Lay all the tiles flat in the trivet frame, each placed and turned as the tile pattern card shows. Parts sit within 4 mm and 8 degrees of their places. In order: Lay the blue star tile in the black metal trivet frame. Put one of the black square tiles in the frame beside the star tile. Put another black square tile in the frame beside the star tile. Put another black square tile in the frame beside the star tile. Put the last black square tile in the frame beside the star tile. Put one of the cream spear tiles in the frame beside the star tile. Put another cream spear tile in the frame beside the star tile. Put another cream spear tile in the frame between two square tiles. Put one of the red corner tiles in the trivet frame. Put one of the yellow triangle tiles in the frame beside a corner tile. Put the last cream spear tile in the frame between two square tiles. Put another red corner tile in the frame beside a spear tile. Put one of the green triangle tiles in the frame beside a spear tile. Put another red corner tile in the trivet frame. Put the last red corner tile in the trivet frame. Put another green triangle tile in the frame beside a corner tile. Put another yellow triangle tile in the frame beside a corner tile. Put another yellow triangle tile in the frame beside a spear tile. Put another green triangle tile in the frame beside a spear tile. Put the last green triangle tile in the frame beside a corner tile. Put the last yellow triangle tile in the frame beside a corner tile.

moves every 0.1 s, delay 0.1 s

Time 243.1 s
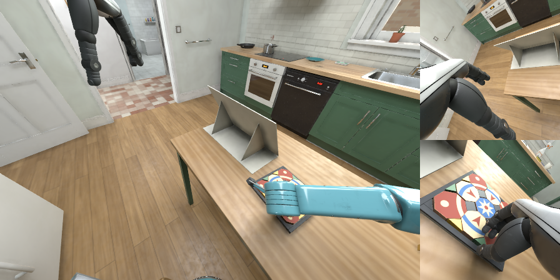C542 R561627301500600500589500545025t515527625i524567626m506567625e606565268 L458519321500600500479500402096t515512623i521394624m504394625e396517297

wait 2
R500497500
R500493500i500500499e500490504
R500489500e500483506
R502486501t500503500i500497500m500498500e502480505
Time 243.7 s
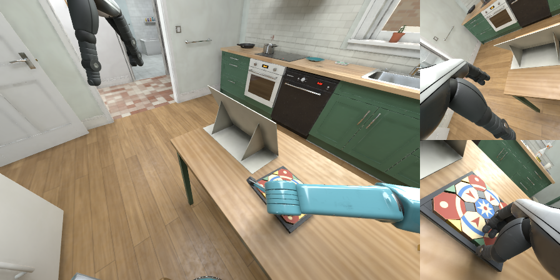C542 R561625301500600500589500545025t515526625i524567625m506567625e606561270 L458519321500600500479500402096t515512623i521394624m504394625e396517297

R513487502500497500500t501506499i500497500e512480495
R527489504500493500500t500503500i500499500m500498500
R543491506500489500500i500499500
R555493507499487500500
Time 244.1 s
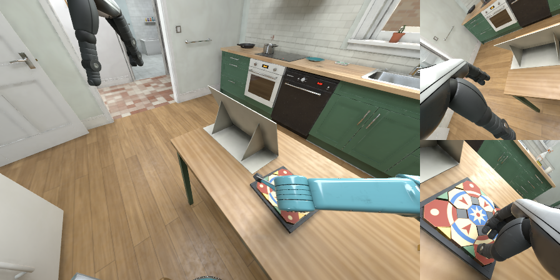C542 R569620302500600500586500551019t515530625i524565625m506565625e615553262 L458519321500600500479500402096t515512623i521394624m504394625e396517296

R564495505500485500500e542480440
R568497503500483500500e537483432
R569498499500482500500e529489427
R569498495500482500500e520492428
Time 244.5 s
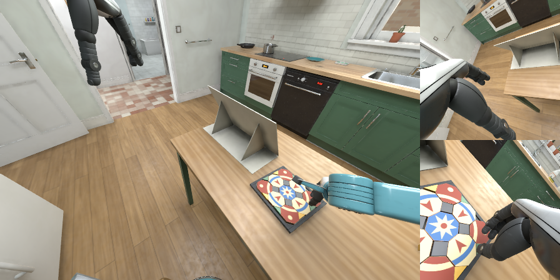C542 R596618303500600499572501569019t515530625i524564626m506564625e630546234 L458519321500600500479500402096t515512623i521394624m504394625e396516296

R567499490501482500500e512494431
R566501485501481500500
R564502479500481500500
R562503474500482500500
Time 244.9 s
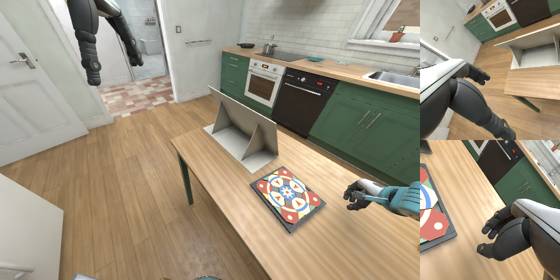C542 R624618298500600499551501586019t515530625i524564626m506564625e632545208 L458519321500600500479500402096t515512623i521394624m504394625e396517297

R557504471501483500500
R552505469501484500500
R548505469501485499500
R545507468500486499500e496501486
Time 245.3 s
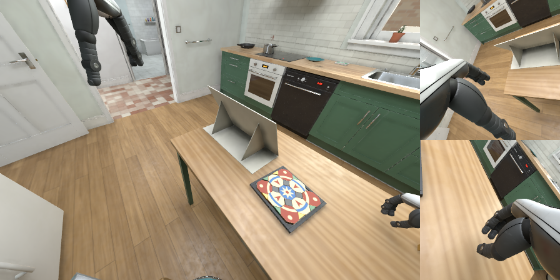C542 R648620285499600500529500596019t515530625i524564626m506564625e630544195 L458519321500600500479500402096t515512623i521394624m504394625e396517297

R539507471500487499500e497505491 Le501500501
R531507476500489500500
R522506483500492500500
R512507490500495500500
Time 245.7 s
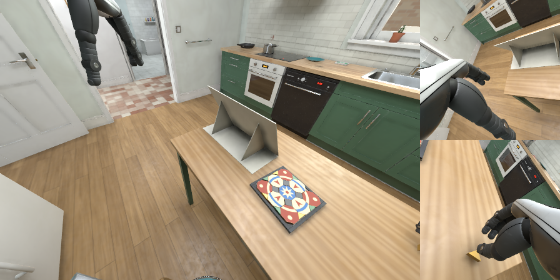C542 R663623273500600500513500599019t515530625i524564626m506564625e629546193 L458520322500600500479500402096t515512623i521394624m504394625e396517297

R505505496
hold
hold
hold
